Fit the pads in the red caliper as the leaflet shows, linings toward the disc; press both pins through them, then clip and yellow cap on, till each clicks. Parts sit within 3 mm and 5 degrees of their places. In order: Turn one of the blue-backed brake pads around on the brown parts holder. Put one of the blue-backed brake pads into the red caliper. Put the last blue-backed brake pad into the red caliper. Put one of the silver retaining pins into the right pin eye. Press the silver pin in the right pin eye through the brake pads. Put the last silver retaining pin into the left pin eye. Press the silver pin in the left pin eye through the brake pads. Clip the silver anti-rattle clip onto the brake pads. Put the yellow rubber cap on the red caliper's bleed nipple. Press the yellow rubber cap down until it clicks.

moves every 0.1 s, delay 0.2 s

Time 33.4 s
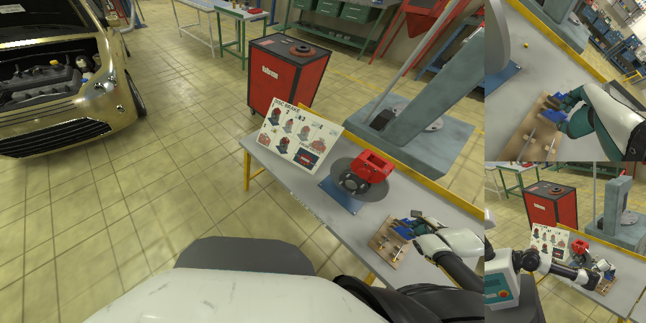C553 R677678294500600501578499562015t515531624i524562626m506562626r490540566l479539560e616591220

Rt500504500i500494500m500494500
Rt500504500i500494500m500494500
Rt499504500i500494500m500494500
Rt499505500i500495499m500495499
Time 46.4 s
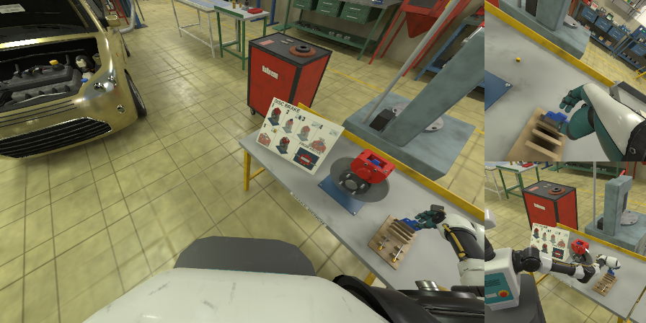C553 R689678302490599512578500562024t515527624i524566626m506566625r490541566l479539559e614597239

R497497499
hold
hold
Rt500505500i500494500m500495500
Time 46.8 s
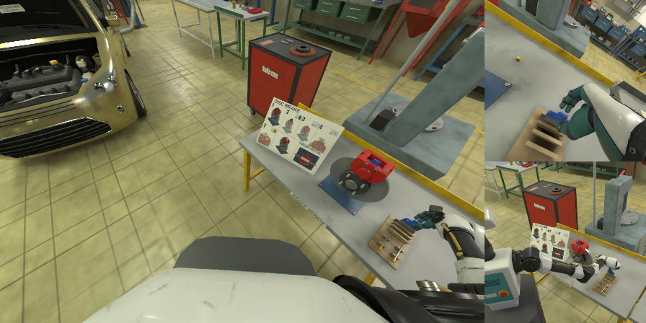C553 R689679302490599512578500562024t515527624i524566626m506566625r490541566l479539559e614597239

hold
Rt500505500i500494500m500495500
Rt500505500i500494500m500495500
Rt500504500i500494500m500495500
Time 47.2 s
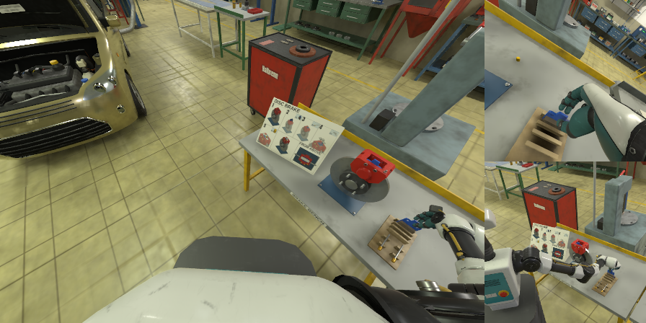C553 R689679302490599512579500562014t515532624i524560626m506561625r490541566l479539559e614597239

Rt500505500i500494500m500495500
Rt500505500i500494500m500495500
Rt500505500m500495500
Rt500504499i499496498m500498499
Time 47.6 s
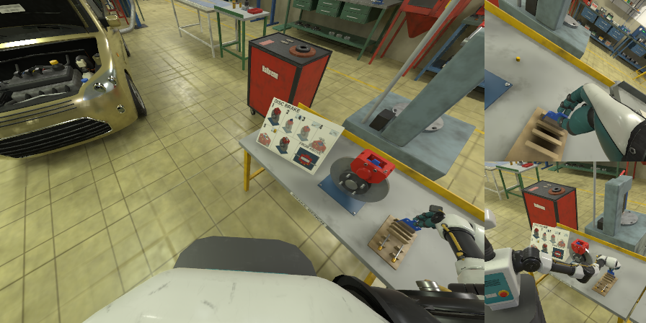C553 R689678302490599512579500562003t515537625i525554627m506554626r490541566l479539559e614597239

Rt501511496i498493497m500496497r500500498l500500498
R497495499t502518493i497491496m499494496r500500497l501500497
R498489500t502519492i497490496m499493496r500500497
R498482500t502519493i497489496m499491496r500500497l501501497
